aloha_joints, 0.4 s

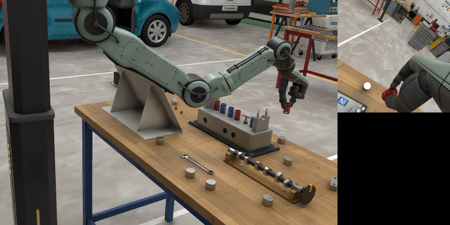R joints 8 51 71 9 -86 -12, 844 -52 1064, 1 0 -100, 99 12 1, 9, tips 19 36 148, 21 74 150, 8 54 76, -13 52 68. Torso joints 656. Base. Camera -233 -1195 1549, 41 84 -35, 91 -42 7
[0.132, 0.888, 1.242, 0.153, -1.495, -0.214, 0.08, 0.019, 0.036, 0.148, 0.021, 0.074, 0.150, 0.008, 0.054, 0.076, -0.013, 0.052, 0.068, 0.656, 0.000, 0.000, 0.000]

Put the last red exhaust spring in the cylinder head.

[0.032, 0.820, 1.456, 0.123, -1.639, -0.157, 0.00, 0.022, 0.054, 0.143, 0.024, 0.056, 0.144, 0.008, 0.054, 0.076, -0.013, 0.052, 0.068, 0.656, 0.000, 0.000, 0.000]
